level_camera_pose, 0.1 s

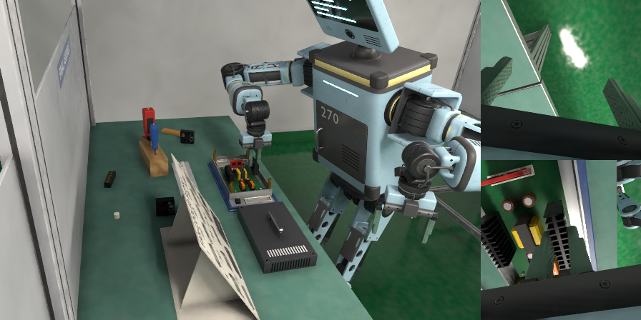R 92 718 1358, 1 100 1, 96 -2 29, 17. L 442 622 833, 0 100 -1, 97 0 -24, 110. Base. Camera 806, 3 46 89, 100 -6 0
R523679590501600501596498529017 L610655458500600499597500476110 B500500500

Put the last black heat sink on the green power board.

R523681590501600500596499529000
